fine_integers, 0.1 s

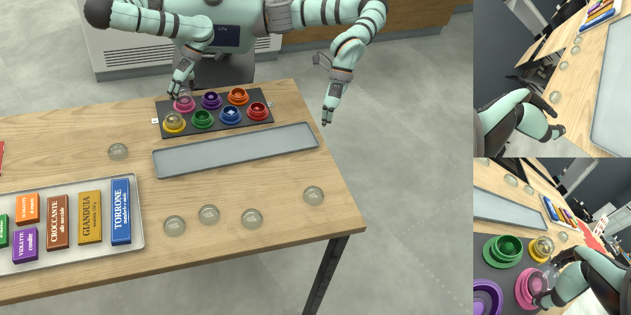R 431 -78 866, 0 0 -100, 77 -64 0, 53, tips 13 6 105, 18 72 105, 3 72 105. L 597 339 932, 0 0 -100, -97 26 0, 8, tips 13 -25 105, 13 -54 106, 5 -37 62. Base. Camera 1514 69 1822, -65 2 -76, -1 100 3
43137,-7815,86614,28436,13273,-25,5308,1284,613,10487,1809,7181,10521,312,7182,10525,59657,33894,93221,19138,-24913,59,799,1300,-2472,10470,1286,-5406,10568,512,-3657,6216,0,0,0

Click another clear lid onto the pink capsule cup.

43135,-7801,86136,28481,13314,9,3827,1320,1763,10455,1715,6524,10462,346,6822,10476,59649,33838,93252,19134,-24919,60,853,1291,-2460,10472,1261,-5440,10564,506,-3669,6188,2,-1,1
